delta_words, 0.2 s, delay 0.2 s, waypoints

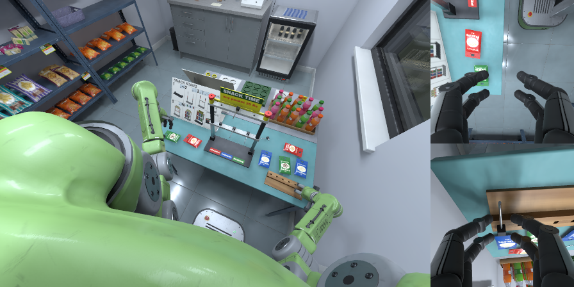R 519 872 203, 16 87 46, -90 -6 44, 28, tips 18 -22 147, 18 22 146, -18 22 147, -18 -22 146. L -275 628 458, 0 100 0, -40 0 -92, 45, tips 18 31 146, 18 -30 146, -18 -30 146, -18 30 146. Base. Camera 916, 0 86 51, 100 0 0

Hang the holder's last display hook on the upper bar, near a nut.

R left 1 down 10 near 1 open 1t500500500i500500500m500500500r500500500 L left 1 down 1 away 1 close 1t500500500i500500500m500500500r500499500 B499500500
